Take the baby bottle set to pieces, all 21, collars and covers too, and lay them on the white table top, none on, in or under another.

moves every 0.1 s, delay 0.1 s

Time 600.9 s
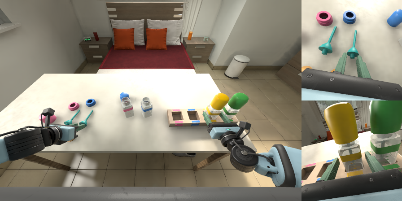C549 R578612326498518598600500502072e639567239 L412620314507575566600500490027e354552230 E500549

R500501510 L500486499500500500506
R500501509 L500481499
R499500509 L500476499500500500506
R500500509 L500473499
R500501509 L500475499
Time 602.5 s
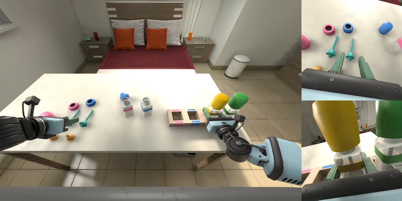C549 R578613333498517598600500502052e637569243 L412604313507575566599500490040e353546226 E500549

R500493500 L510488500494506502508
R500489500 L512486500493508502500
R500488500 L512486500493508502504
R500487500 L511485499493508503500
R500486500 L512486498493508503504
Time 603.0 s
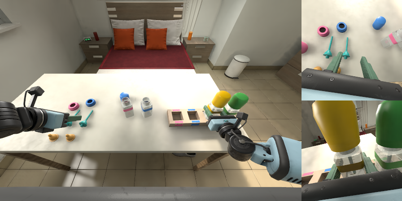C549 R578608333498518598600500502051e638567242 L418598313511582556598502478052e354547230 E500549

R500486500 L512486499493508502500
R497487499 L512485500493508502504
R480492495500499500500e496502510 L512486499493508502500
R463497490500498500500e489512519 L512487499493507502504
R454499487500497500500e484519523 L512488499493507502500
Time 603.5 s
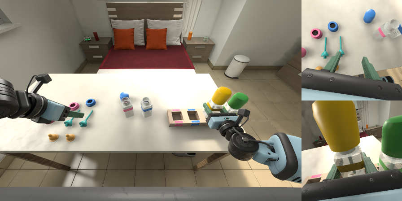C549 R572602332496518598600500504051e638565243 L424590312515589543593502463064e356548239 E500549

R453500486500497500500e481522524 L513488499493508503504
R453499486500497500500 L513489499493508503500
R453499486500497500500 L514490499493508502500e509497523
R452500487500497500500 L515490498493508502500
R452500488500496500500e467524525 L516490498494508503503
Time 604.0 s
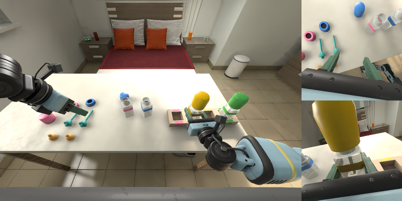C549 R546602324491518598600500509051e628577255 L431584311516594529587501450068e360548251 E500549

R453499489501496500500e466520523 L518491499495508503500
R453500489500495500500e465519521 L520493499496509504500
R452501489500494500500e464519518 L521494499497510504500
R452502490500493500500e464517516 L522494499497510503500
R452502490500493500500e464515515 L523495499497509503500
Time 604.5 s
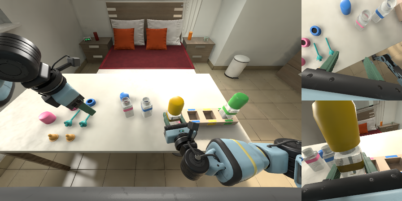C549 R520602319483517597598500518051e609589268 L442580310514597519577502436071e368547264 E500549

R452503490500493500500e463513513 L524497499497509504505
R452504492500493500500e463511512 L524497499497509504500
R454505493500493500500 L523497499497509504500
R459506495500494500500 L523497498497510503500
R464507497500496501500 L524497498497510503500
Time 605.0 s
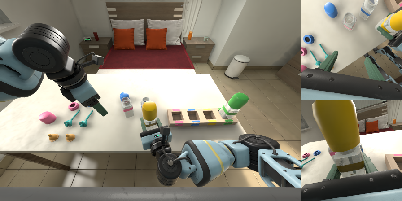C549 R495604315471517594595500530051e589596275 L454578310509599511564503423076e379545277 E500549

R466509498499497501500 L524498498497509504500
R467510498499497500500 L524498498497509504500e524491518
R468510498500497500500 L524498499497510503500e524484516
R470510498500497500500e475503502 L524497499497510503500e524481514
R480511499 L524497498497509504500e526486514
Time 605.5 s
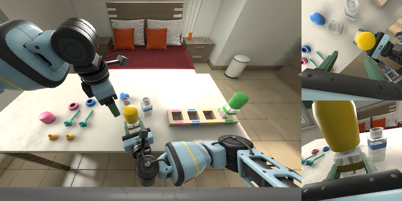C549 R477609314465517592594501535051e573600276 L468576309504600504549501413076e392541287 E500549

R492511500500499500500 L523497499497508503500
R499509499500499500500 L514499499498505502500
L504500499499502501500
hold
L500500500
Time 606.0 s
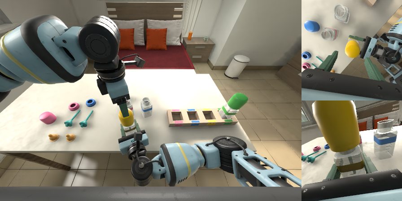C549 R473614314464517592593500537051e569601276 L475576308500600500540500408076e402538293 E500549

R500500500
R500501500
R500502500
R500503500
R500503501
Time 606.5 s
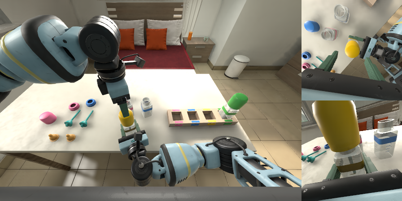C549 R473615314464517592593500536051e569601275 L475576308500600500540500408076e402538293 E500549

R500503501
R500503500
R500503499
R500503500
R500504500
R500500500
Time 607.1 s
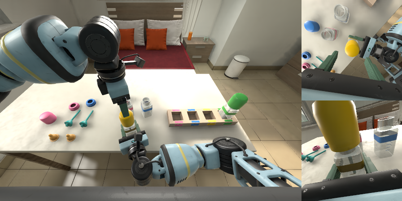C549 R473616314464517592593500536051e569602275 L475576308500600500540500408076e402538293 E500549

hold
hold
hold
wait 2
L500513500
L501526499
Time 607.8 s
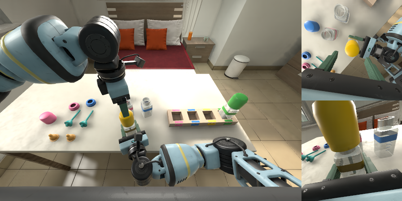C549 R473616314464517592593500536051e569602275 L475576308500600500540500408076e402538293 E500549

L500532499
L500530500
L500528500
L501525499
L500520499
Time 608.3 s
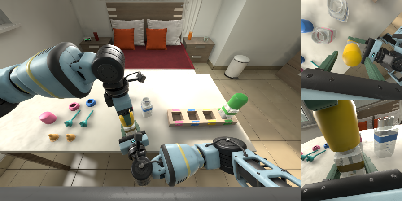C549 R473616314464517592593500537051e569602275 L475591308500600500540500408076e401546292 E500549

L500515500
L500509500
L500503500
hold
L500500500500500500468
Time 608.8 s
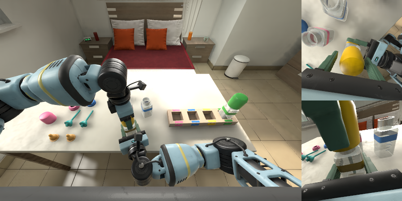C549 R473616314464517592593500536051e569602275 L475598308500600500540500408076e400550292 E500549

L500500500
hold
hold
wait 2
L500498500
L500496500
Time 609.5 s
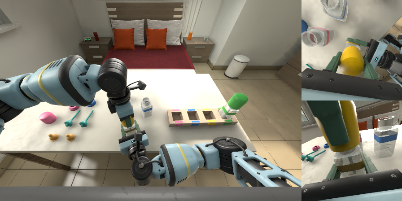C549 R473616314464517592593500536051e569602275 L475598308500600500540500408055e400550292 E500549

L500494500
L500493500
L500494500
L500494501
L500494500e500493500
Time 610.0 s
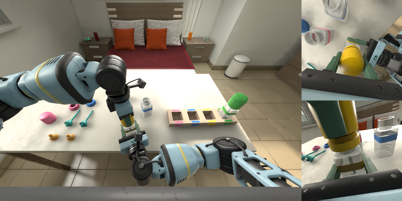C549 R473616314464517592593500536051e569602275 L475596308500600500540500408055e400549292 E500549

L501494500
L500495500
hold
hold
hold
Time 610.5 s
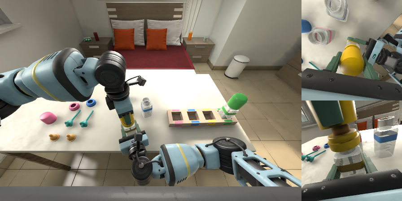C549 R473616314464517592593500536051e569602275 L475593308500600500540500408055e401547292 E500549

L501487500500506500500
L501474500500513500500
L501471504500516500500
L501477508500516500500
L502487517500517500500
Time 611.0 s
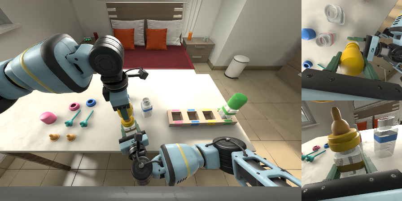C549 R473616314464517592593500536051e569602275 L476584309500600500523500403055e401543293 E500549

L503497524500518500500
L503503528500518500500
L503504529500518500500
L503504529500518500500
L503503528501518500500
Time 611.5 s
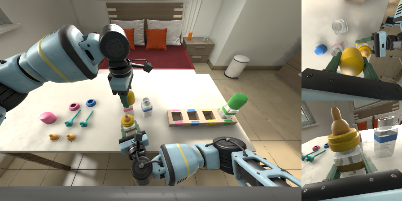C549 R473616314464517592593500536051e569602275 L477583323500600499489499401055e406543295 E500549

L503503528501518500500
L504504529501518500500e514497505
L504504529500518500500e515496505
L504502528500518500500
L505501528501518500500
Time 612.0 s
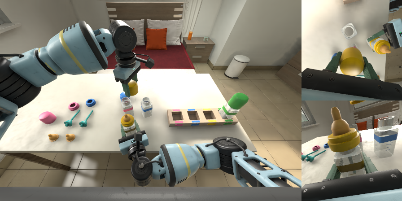C549 R473615314464517592593500536051e569602275 L479583338500600499457499410055e414541297 E500549

L504503528501518500500
L503504529501518500500
L503504528501518499500
L503505526501518500500
L503507524500518500500
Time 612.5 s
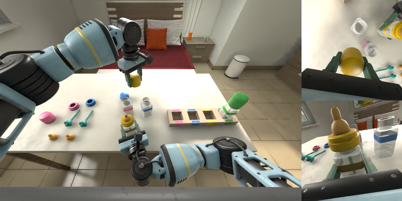C549 R473615314464517592593500536051e569602275 L481585353500600500429500429055e425541300 E500549

L503511520500518500500
L502516516501518500500
L501521511501519500500
L500524506500519500500
L501526503500518500500e503510499
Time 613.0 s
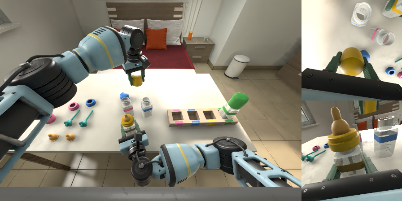C549 R473615314464517592593500536051e569602275 L482593362500600500409500458055e436543300 E500549

L501528501501517500500e501511499
L500529500501516500500e500513499
L499531500500514500500e501515499
R500501499 L500533500500508500500
L500531500
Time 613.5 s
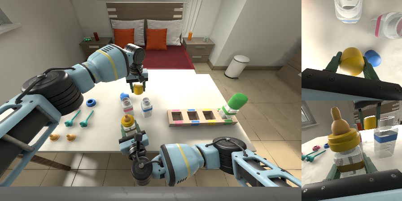C549 R473616314464517592593500536051e569602275 L482610363500600500401500486055e438551300 E500549

L500532500
L500531500500500500500
L500525500
L500516500
L500508500
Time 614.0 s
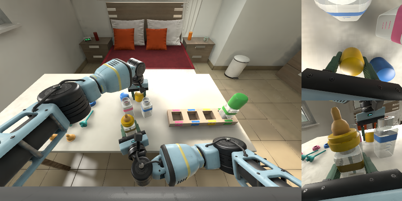C549 R473616314464517592593500536051e569602275 L483625362500600500401500487055e440559299 E500549

hold
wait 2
L500500500
L500502500
L500503500
L501503500
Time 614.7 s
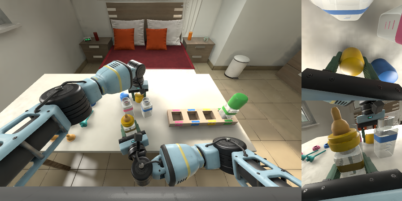C549 R473616314464517592593500536051e569602275 L483627363500600500401500486055e441561299 E500549

L501503500
L500504500
L500500500
hold
hold
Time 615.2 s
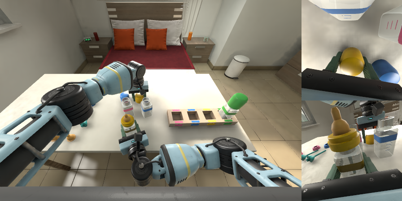C549 R473616314464517592593500536051e569602275 L483628363500600500401500486055e442561299 E500549

hold
hold
hold
L500500500500500500514
hold
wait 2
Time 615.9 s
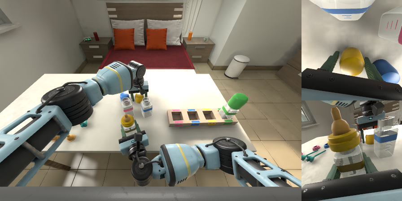C549 R473616314464517592593500536051e569602275 L483628363500600500401500486069e442561298 E500549

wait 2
L500485500
L500470500
L499462500500500499500
L499462499
L499458499
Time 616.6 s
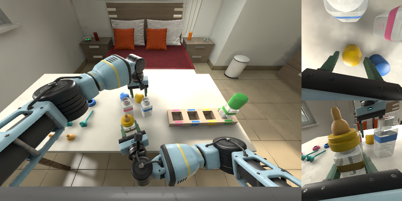C549 R473616314464517592593500536051e569602275 L483618363500600500401500486069e438556299 E500549

L500454499
L499451496e494473502
L499452491500502500500
L497463480500507500500
L496477468499512500500
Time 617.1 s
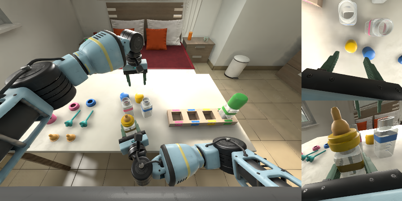C549 R473616314464517592593500536051e569602275 L482593361500600500401501488069e434544300 E500549

L494488459499515500500
L494494453500516500500e462501493
L494498451500516500500e465501492
L494499450499516500500e470502492
L494499450499516500500
